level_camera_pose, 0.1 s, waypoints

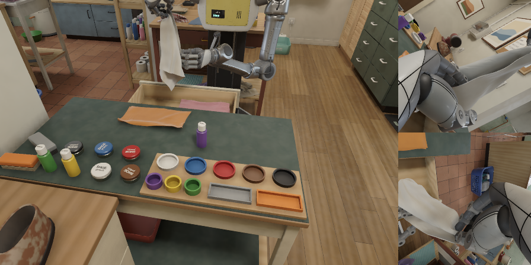R -115 234 974, 22 64 74, -90 42 -10, 0, tips 18 44 133, 24 60 135, 7 60 135, -11 55 131. L -85 409 1020, -99 -15 -5, -5 0 100, 32, tips 15 -27 134, 24 -75 135, 6 -75 135, -11 -75 132. Base. Camera 1376, 0 63 78, 100 0 0
R471558493522564574410542490000t500500500i500500500m500500500r500500500 L479602505401485495495500600032t500500500i500500500m500500500r500500500 B500500500

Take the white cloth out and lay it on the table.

R472558493521564574410542489000t500508498i499494498m500497499 L479604505401486495494500600033r500499500 B500501500
